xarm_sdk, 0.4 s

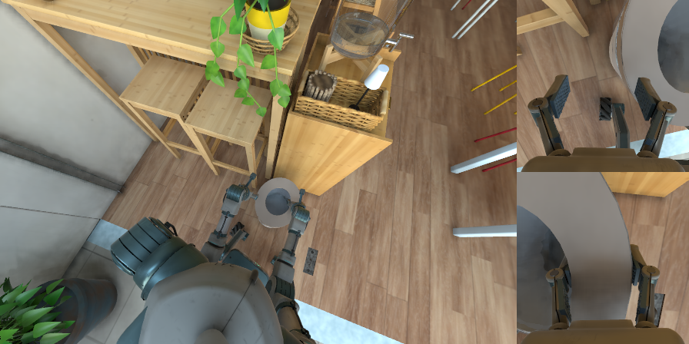R 548 -14 336, 41 19 -89, 42 -91 0, 57. L 430 221 424, 37 0 -93, 1 -100 0, 81. Base. Head 37 69. Camera 260 35 1359, 29 22 -93, 60 -80 0
right.set_servo_cartesian([548.3, -13.7, 335.9, 180.0, -26.6, 25.0])
right.set_gripper_position(509)
left.set_servo_cartesian([429.7, 220.7, 424.2, -179.9, -21.5, 0.4])
left.set_gripper_position(717)
base.move(0.0, 0.0, 0.0)
head.move(36.8, 68.8)

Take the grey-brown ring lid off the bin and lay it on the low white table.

right.set_servo_cartesian([529.1, -90.2, 365.1, 180.3, -26.4, 20.7])
right.set_gripper_position(427)
left.set_servo_cartesian([433.2, 217.8, 414.3, -179.9, -21.5, 0.4])
left.set_gripper_position(695)
base.move(0.2, 0.0, 0.0)
